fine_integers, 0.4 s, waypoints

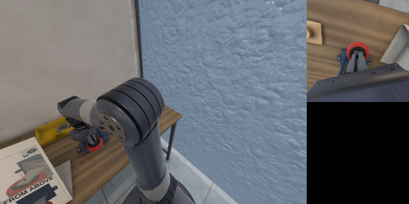R 432 96 110, 1 1 -100, -45 89 1, 8. Base. Camera 1 92 585, 55 -57 -61, -72 -70 0
43219,9602,10956,-7300,30471,137,824,0,0,0

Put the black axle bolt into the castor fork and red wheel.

43165,9577,10843,-7363,30471,136,2324,4,-48,-1
